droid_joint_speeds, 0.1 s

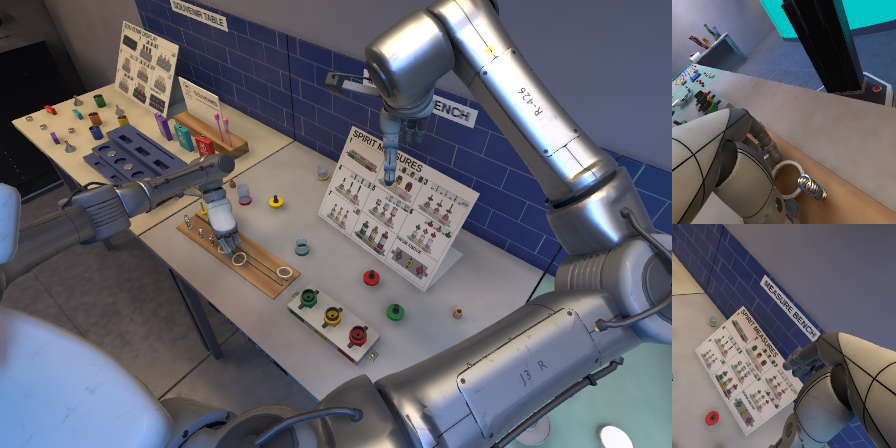R joints 77 63 -36 105 -109 99 -129, 600 -206 500, 0 0 -100, 100 0 0, 104, tips 9 -10 133, 25 112 135, 7 113 135, -11 113 131. L joints 55 28 -48 40 93 -95 -118, 655 259 12, 0 0 -100, 67 74 0, 29, tips 15 -19 122, 16 -82 123, 7 -47 80, -11 -44 72. Torso joints 869. Base. Camera 56 -300 892, 66 24 -72, 35 -94 1

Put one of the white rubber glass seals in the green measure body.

[0.00, 0.00, 0.00, 0.00, 0.00, 0.00, 0.00, 0.00, 0.000, 0.000, 0.000, 0.000, 0.000, 0.000, 0.000, 0.000, 0.000, 0.000, 0.000, 0.000, -0.03, 0.03, 0.01, 0.09, 0.00, 0.00, 0.04, 0.72, 0.000, 0.000, 0.000, 0.000, 0.000, 0.000, 0.000, 0.000, 0.000, 0.000, 0.000, 0.000, 0.000, 0.000, 0.000, 0.00]
